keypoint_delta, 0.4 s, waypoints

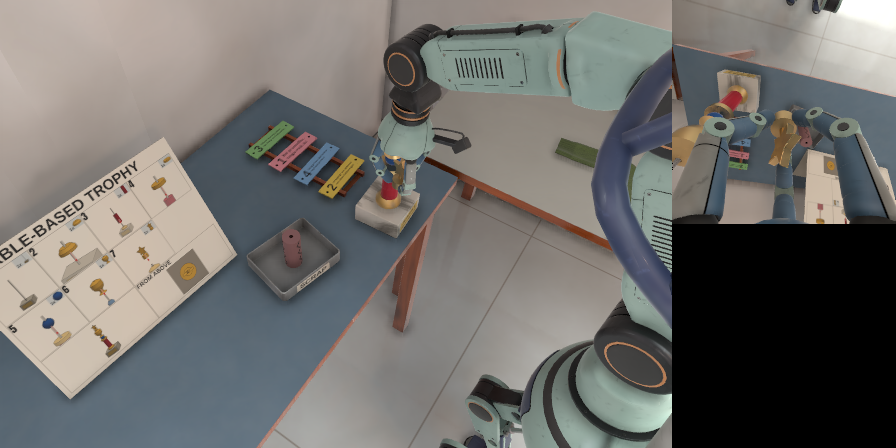R 115 701 639, 0 100 0, -79 0 -62, 22, tips 0 -20 146, 17 9 146, -16 10 146. Base. Camera 976, 0 79 61, 100 0 0

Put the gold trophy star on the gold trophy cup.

R505460584486499494517499503t500512495i485490492m514492493 B500500500
